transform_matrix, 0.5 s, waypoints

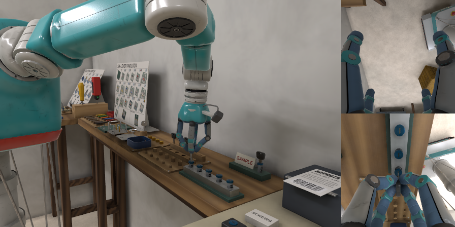R 349 -440 72, 1 8 -100, -48 88 6, 8, tips 0 -10 122, 11 0 122, 0 11 123, -10 0 123. L 269 502 236, 0 0 -100, 42 -91 0, 126, tips 0 73 123, 73 0 123, 0 -73 123, -73 0 123. Base. Camera -240 -864 294, 75 64 -18, 65 -76 0
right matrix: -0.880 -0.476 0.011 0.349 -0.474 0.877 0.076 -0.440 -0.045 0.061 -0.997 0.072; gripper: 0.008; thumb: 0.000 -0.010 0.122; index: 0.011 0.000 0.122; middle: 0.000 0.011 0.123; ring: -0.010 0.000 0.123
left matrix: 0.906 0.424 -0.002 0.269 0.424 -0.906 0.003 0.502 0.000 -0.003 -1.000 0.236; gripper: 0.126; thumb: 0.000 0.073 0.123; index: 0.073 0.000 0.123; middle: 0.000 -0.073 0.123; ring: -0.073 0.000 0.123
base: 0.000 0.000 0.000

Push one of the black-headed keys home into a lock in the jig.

right matrix: -0.895 -0.447 0.011 0.349 -0.445 0.892 0.075 -0.438 -0.044 0.062 -0.997 0.059; gripper: 0.000; thumb: 0.000 -0.001 0.117; index: -0.004 0.000 0.114; middle: 0.000 -0.004 0.115; ring: 0.005 0.000 0.114
left matrix: 0.906 0.424 -0.002 0.269 0.424 -0.906 0.003 0.502 -0.001 -0.004 -1.000 0.236; index: 0.072 0.000 0.123
